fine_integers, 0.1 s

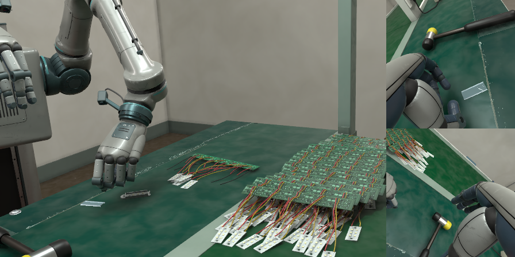R 552 0 231, 0 0 -100, 93 36 0, 93, tips 15 -10 122, 21 103 119, 4 105 123, -13 105 119, -28 101 98. L 535 145 27, -15 -16 -98, -73 69 0, 6, tips 18 -30 104, 18 -65 105, 6 -36 87, -8 -31 78, -18 -32 70. Camera 1302 -70 331, -86 45 -25, 48 87 -8
55218,2,23050,17756,25900,23,9310,1482,-975,12203,2127,10339,11906,394,10491,12290,-1255,10536,11947,-2838,10149,9843,53528,14453,2718,11649,-27004,1256,593,1772,-2980,10411,1843,-6536,10504,601,-3610,8701,-826,-3148,7825,-1838,-3227,7016

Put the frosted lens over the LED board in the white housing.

55224,-6,23021,17765,25908,27,9310,1481,-970,12204,2128,10337,11907,393,10490,12291,-1256,10535,11947,-2838,10148,9843,53498,13419,2327,10605,-27175,1344,551,1771,-2974,10412,1839,-6550,10502,609,-3678,8625,-826,-3148,7825,-1762,-3182,6966
